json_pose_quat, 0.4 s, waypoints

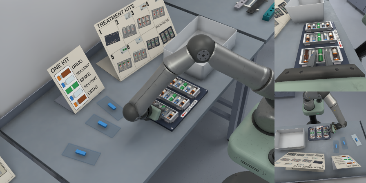R 455 217 45, 2 -78 -63, -100 -2 0, 25. Camera -238 1083 1312, 48 -50 -72, -77 -64 -6
{"arm": {"position": [0.455, 0.217, 0.045], "rotation": [0.302, 0.644, -0.631, 0.309], "gripper": 0.025}}

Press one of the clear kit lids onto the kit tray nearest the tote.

{"arm": {"position": [0.465, 0.223, 0.063], "rotation": [0.292, 0.655, -0.626, 0.307], "gripper": 0.036}}
